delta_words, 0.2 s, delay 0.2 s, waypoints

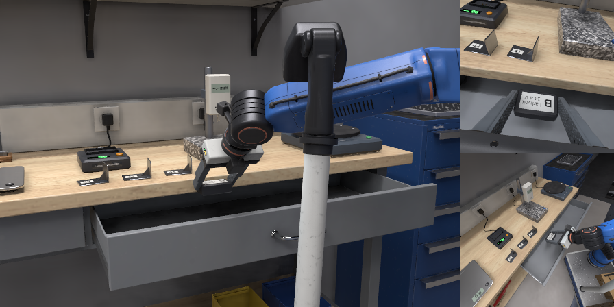R -41 309 1085, -30 67 68, 92 1 40, 80. Camera 1214, 0 21 98, 100 1 0

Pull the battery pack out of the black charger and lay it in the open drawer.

R left 10 down 83 away 47 tipaway 3 tipleft 1 close 10
